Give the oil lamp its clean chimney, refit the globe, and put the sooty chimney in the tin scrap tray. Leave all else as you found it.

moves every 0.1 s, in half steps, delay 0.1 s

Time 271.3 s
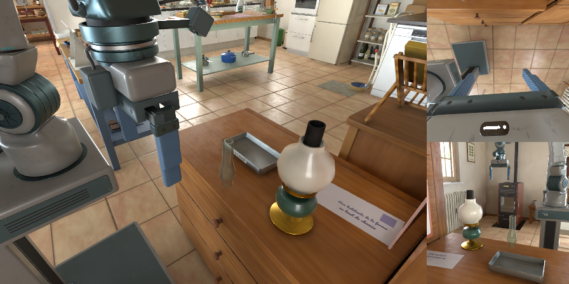C535 R479546313500600501562500422110e414457365

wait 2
R500502500e504494499
Re507486500
Re512478499
Re514474499
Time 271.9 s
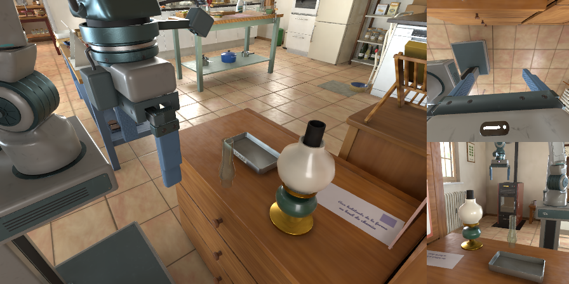C535 R479547313500600500562500422110e415456365

Re517470500
Re520468500
Re522464499
Re523462498
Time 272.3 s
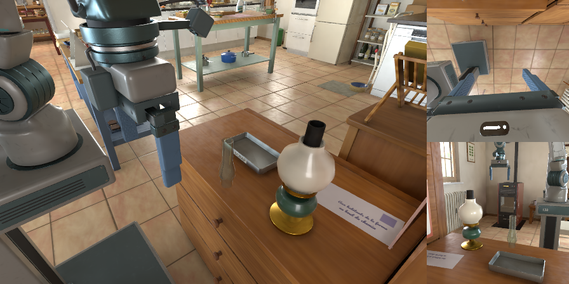C535 R479547313500600501562500422110e418450365

Re525462497
Re525466497
Re523468498
Re520472498
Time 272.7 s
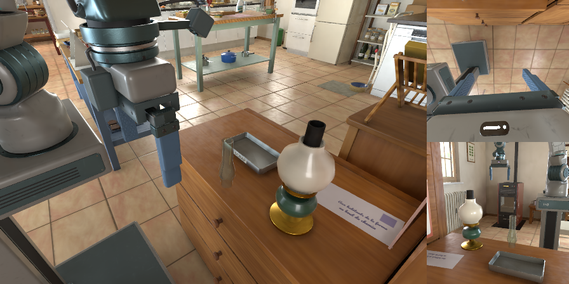C535 R479547313500600501562500422110e423442364

R500498500e518476497
Re516480498
R500498500
Re506490498
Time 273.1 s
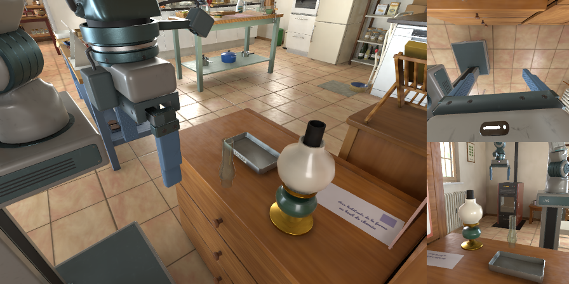C535 R479546313500600501562500422110e427437364

hold
hold
hold
hold
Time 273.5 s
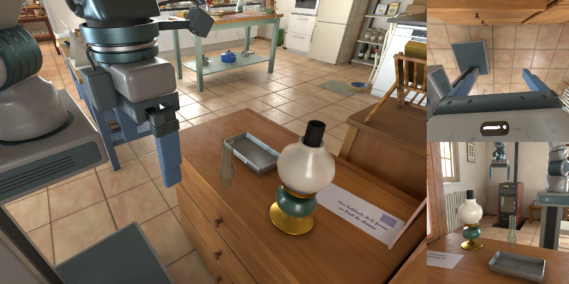C535 R479547313500600501562500422110e428436363

R507498503500502500470
R515500507500504500500
R525500514500506500500
R536500519500508500500
R548500525500512500500
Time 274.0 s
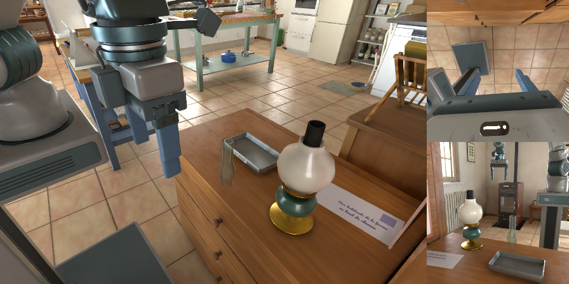C535 R482547315500600501560500420080e430436364

R557502531500516500500
R566502534500518500500
R572502535500518500500
R580504539500520500500
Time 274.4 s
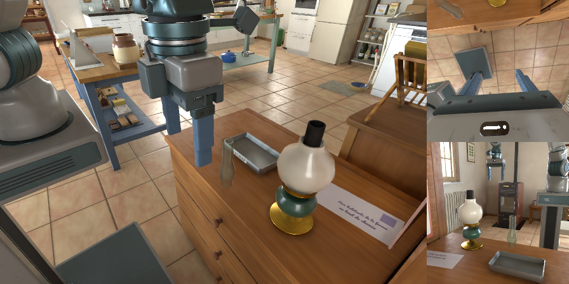C535 R493547321500600500552500414080e436439367

R585504542500522500500
R586504547500524500500
R587506548499524498500
R590506549500524497500
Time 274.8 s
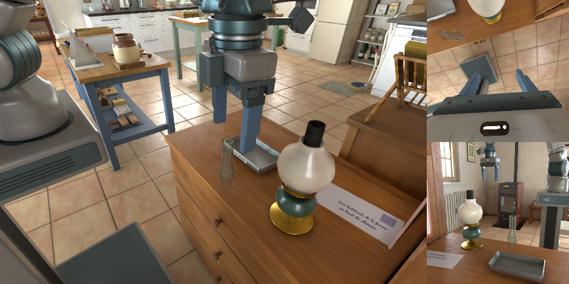C535 R510547329499600500538501407080e447445371

R592506549502522499500e557544531
R590504546500522500500
R587504546500522500500
R582504542500522497500
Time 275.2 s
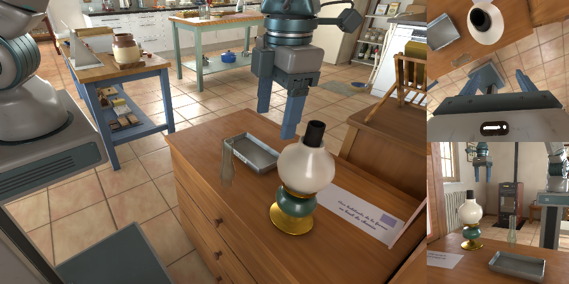C535 R529549339500600500522500402080e458454377

R577504538500520497500
R570502539500518500500
R563500536500516500500
R553500529500514500500
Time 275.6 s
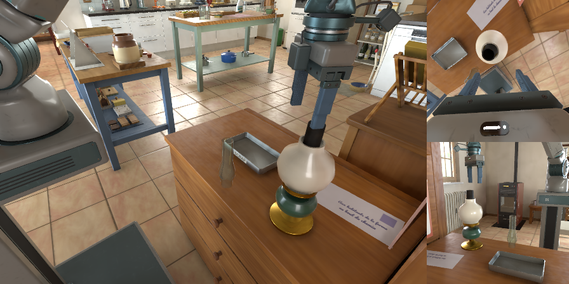C535 R545549348500600500507500400080e468463380

R544500523502512499500
R531502515502508499500
R519500509499504498500
R508500504
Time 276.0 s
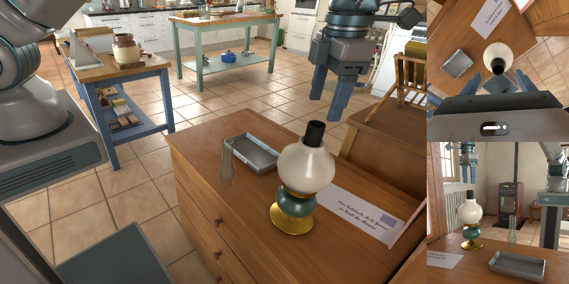C535 R554549353500600501498501400080e473471380

hold
hold
hold
R499504498
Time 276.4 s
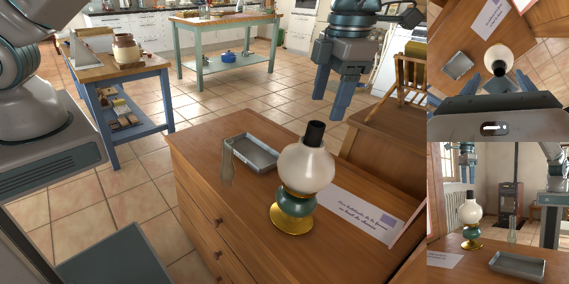C535 R556550353500600500498500400080e474471381

R496512498
R495522496
R493528497
R492536496
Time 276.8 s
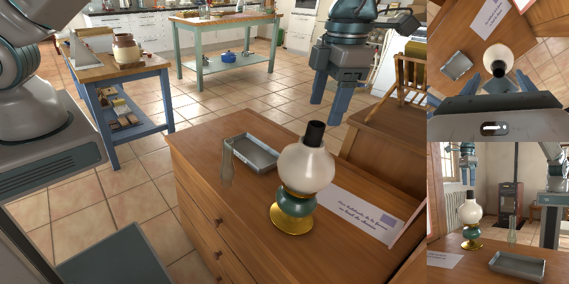C535 R555553353501600500498500400080e474472381

R492540496
R495544496
R496546498
R496546501
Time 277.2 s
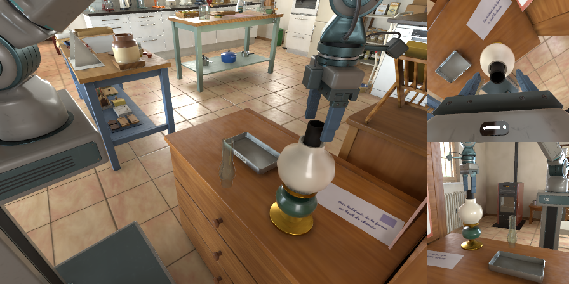C535 R553561352500600500498500400080e475473381

R498544504e510520507
R500538503e510520507
R500532500
R502522499
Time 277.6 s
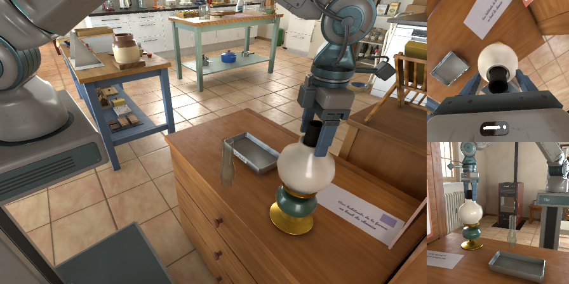C535 R553570352500600500498500400080e477477382

R500516500
hold
hold
hold
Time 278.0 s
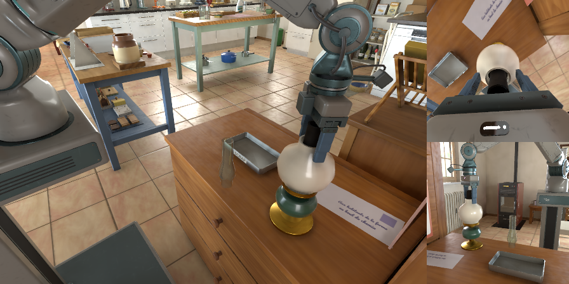C535 R553573352500600500498500400080e478479382

hold
R500500500500500500497
hold
R500500500500500500497
hold
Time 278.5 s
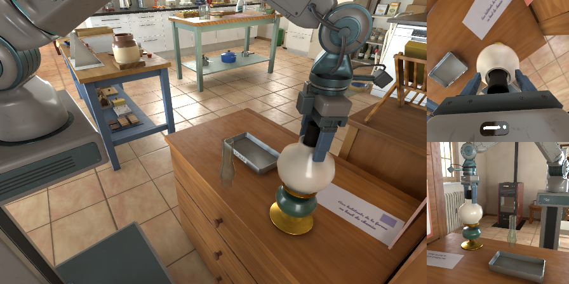C535 R553573352501600500498500400074e478478382

R500500500500500500497
hold
R500500500500500500497
hold
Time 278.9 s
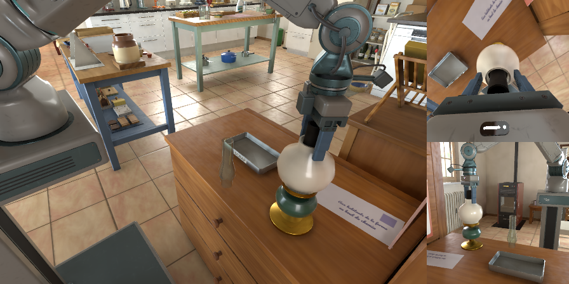C535 R553573352501600500498500400068e478479382

R500500500500500500497
hold
R500500500500500500497
hold
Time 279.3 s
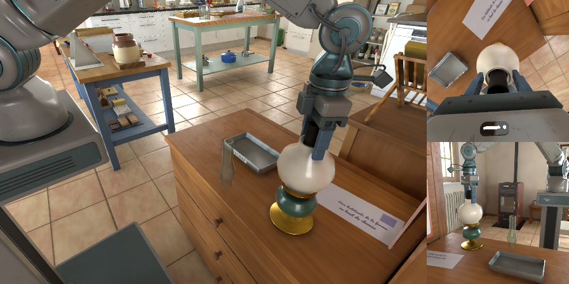C535 R553573352501600500498500400062e478479382

R500500500500500500497
hold
R500498500500500500497
hold
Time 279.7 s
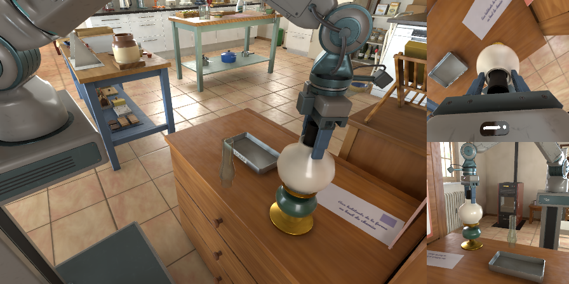C535 R553573352500600500498500400056e478479382

R499500498500500500497
hold
R500500500500500500497
hold
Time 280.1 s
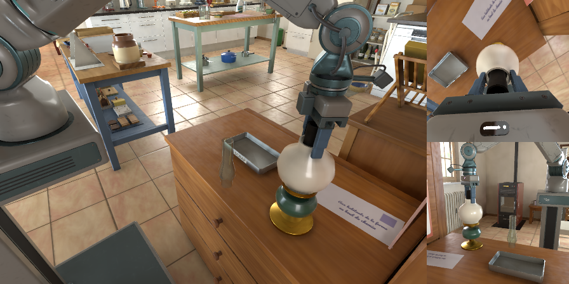C535 R553573352500600500498500400051e478479382

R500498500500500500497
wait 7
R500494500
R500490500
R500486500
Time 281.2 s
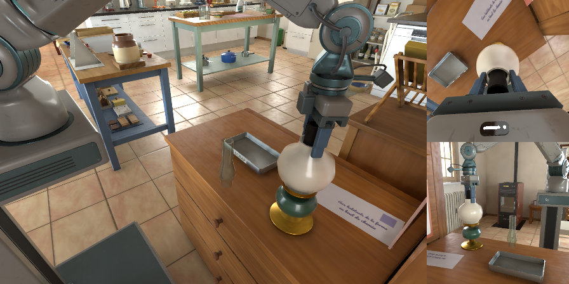C535 R553572352500600500498500400051e478479382

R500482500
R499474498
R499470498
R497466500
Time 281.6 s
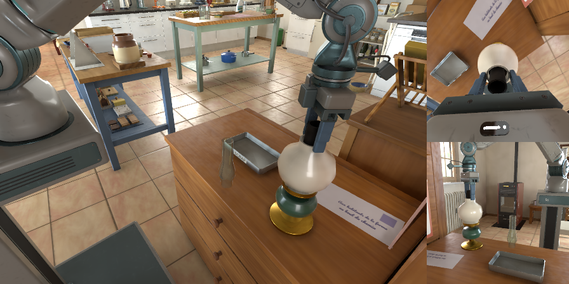C535 R553568352501600500498500400052e477477382

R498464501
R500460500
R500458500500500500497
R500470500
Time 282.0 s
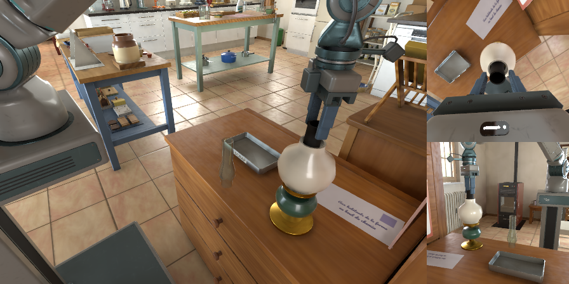C535 R553560352501600500498500400048e475474381

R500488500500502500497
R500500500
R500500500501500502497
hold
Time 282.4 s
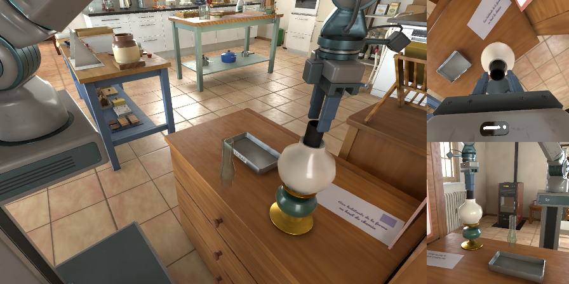C535 R553558352501600500497500400039e474472381

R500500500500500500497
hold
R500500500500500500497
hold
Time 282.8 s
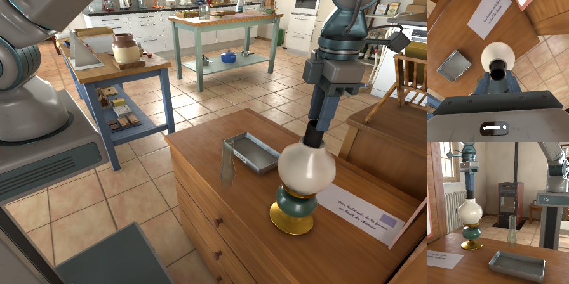C535 R553558352500600500497500400033e474472381

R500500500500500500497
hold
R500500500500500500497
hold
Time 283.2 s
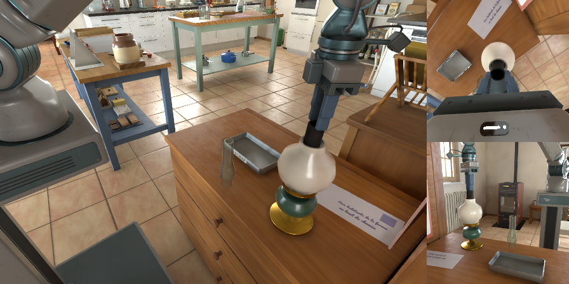C535 R553558352500600500497500400027e474472381

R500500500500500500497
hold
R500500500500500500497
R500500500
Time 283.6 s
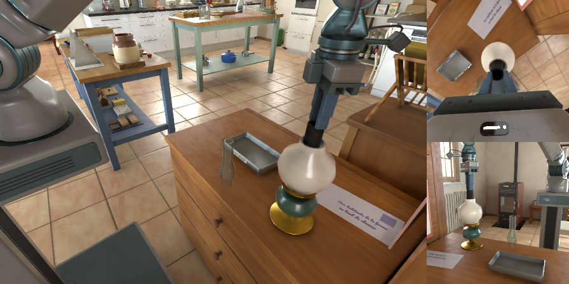C535 R553557352500600500497500400021e474472381

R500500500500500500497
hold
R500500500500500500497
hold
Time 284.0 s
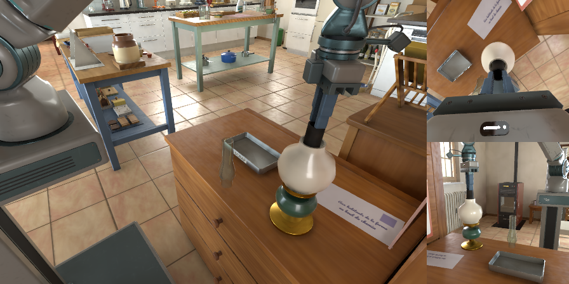C535 R553557352500600500497500400015e474472381

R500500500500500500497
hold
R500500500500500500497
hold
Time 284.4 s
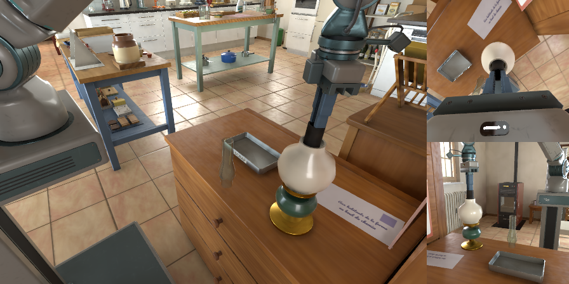C535 R553558352500600500497500400008e474472381

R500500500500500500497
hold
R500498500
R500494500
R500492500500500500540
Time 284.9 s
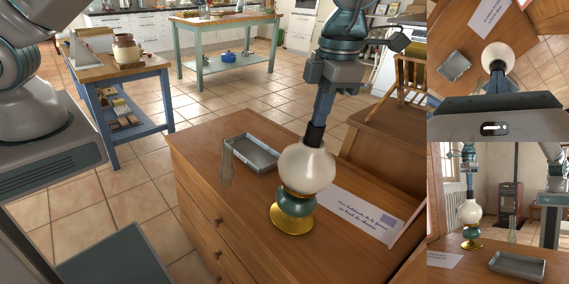C535 R553557352500600500497500400001e474473381

R500496500500500500540
R500498500500500500540
R500500500500500500540
R498500501500500500533
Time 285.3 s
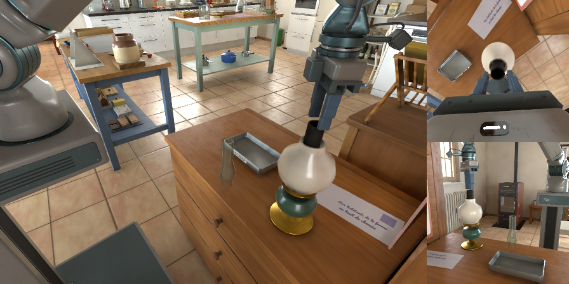C535 R553557352500600500497500400042e474472381

hold
R500500500
hold
hold
hold
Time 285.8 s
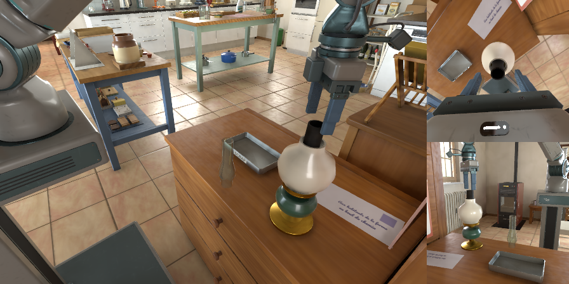C535 R553557352500600500497500400075e474472381

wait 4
R500506500
R500512500
R500520500
R500526500
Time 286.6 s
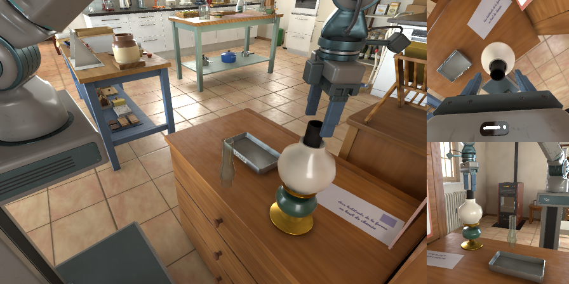C535 R553558352500600500497500400075e474473381

R500530500
R499534498
R499536498
R499538498
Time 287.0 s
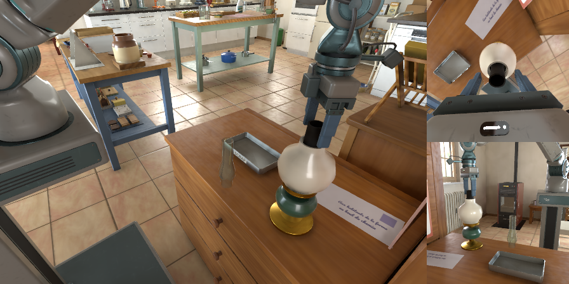C535 R553565352500600500497500400075e476475381

R500534500
R500530500
R500522500
R500516500
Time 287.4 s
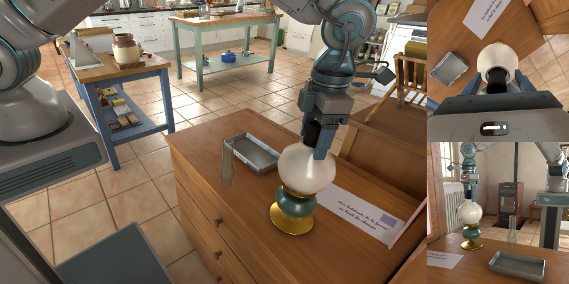C535 R553572352500600500497500400075e478478381

hold
hold
hold
R501500502
R500500503500500500460
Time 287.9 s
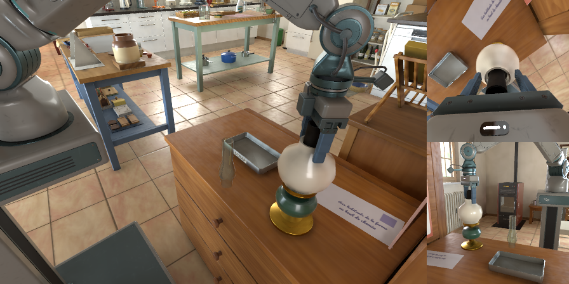C535 R553573352500600500497500400075e478479381

R500500503500500500460
R500500500500500500460
R500502500500500500460
R500502500500500500490
